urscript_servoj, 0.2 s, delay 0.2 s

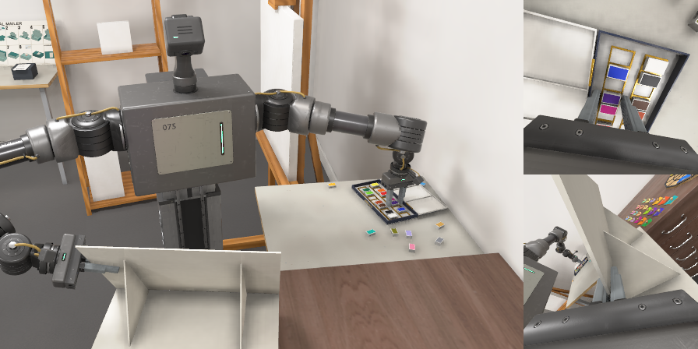R joints 83 82 -103 125 -11 31 -83, 418 -248 1064, 18 95 -27, 81 -30 -50, 3. L joints 80 58 120 90 69 -5 -56, 70 720 821, 0 0 -100, 4 -100 0, 38. Torso joints 754. Base. Camera 1306 -180 1798, -82 26 -51, 30 95 0
servoj([1.4487, 1.4256, -1.7922, 2.1760, -0.1877, 0.5480, -1.4566]) # right
rq_move(248) # right
servoj([1.3989, 1.0065, 2.0904, 1.5759, 1.2017, -0.0928, -0.9806]) # left
rq_move(167) # left
set_torso([0.754])
set_base([0.000, 0.000, 0.0000])

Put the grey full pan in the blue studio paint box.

servoj([1.4404, 1.4237, -1.7947, 2.1731, -0.1678, 0.5532, -1.4580]) # right
rq_move(255) # right
servoj([1.4956, 0.9218, 1.9810, 1.5887, 1.2243, -0.0511, -0.8013]) # left
set_base([0.000, 0.000, 0.0003])
